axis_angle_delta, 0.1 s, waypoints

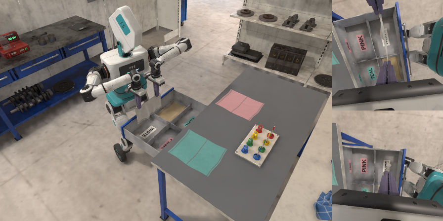R 382 -100 996, -1 0 -100, -98 -19 1, 2. L 348 72 998, -1 0 -100, -98 -19 1, 2. Base. Camera 1487 -620 2052, -61 41 -67, 58 82 -2

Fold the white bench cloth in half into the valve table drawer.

right position: -3.4 -3.6 -2.0; rotation: -0.26 0.37 0.89 1.9; gripper: 0.2
left position: -4.3 -3.6 -2.0; rotation: -0.04 0.30 0.95 1.6; gripper: 0.0
base: 0.0 0.0 0.0
